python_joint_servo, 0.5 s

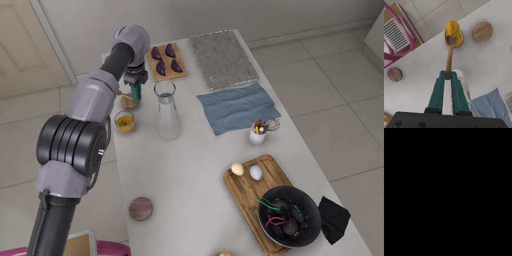R joints -56 52 12 52 -34 95 72, 557 563 233, -9 -1 -100, 58 81 -6, 12. Camera 568 -131 1013, 15 54 -82, 96 -27 0
arm.servo_j([-0.984, 0.912, 0.212, 0.900, -0.593, 1.666, 1.252])
arm.gripper.move(0.012)

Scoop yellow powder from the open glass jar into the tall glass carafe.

arm.servo_j([-0.964, 0.863, 0.185, 0.899, -0.583, 1.721, 1.307])
arm.gripper.move(0.007)
